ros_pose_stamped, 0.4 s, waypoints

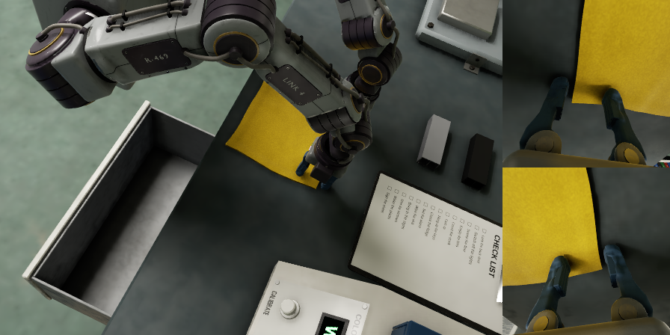R 435 -81 530, -7 0 -100, 100 -4 -7, 39. L 441 78 531, -6 1 -100, -100 5 6, 39. Base. Camera 374 -550 1303, -6 48 -87, 91 39 15
right_pose: {position: {x: 0.4352, y: -0.0812, z: 0.5302}, orientation: {x: -0.722, y: -0.691, z: 0.024, w: 0.023}}
right_gripper: {position: 0.0392}
left_pose: {position: {x: 0.4411, y: 0.0780, z: 0.5312}, orientation: {x: 0.690, y: -0.723, z: -0.024, w: 0.020}}
left_gripper: {position: 0.0391}
base: {forward: 0.0000, left: 0.0000, turn_left: 0.000}

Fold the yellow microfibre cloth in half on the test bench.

right_pose: {position: {x: 0.4353, y: -0.0813, z: 0.5256}, orientation: {x: -0.722, y: -0.691, z: 0.023, w: 0.021}}
left_pose: {position: {x: 0.4412, y: 0.0780, z: 0.5266}, orientation: {x: 0.690, y: -0.723, z: -0.024, w: 0.019}}
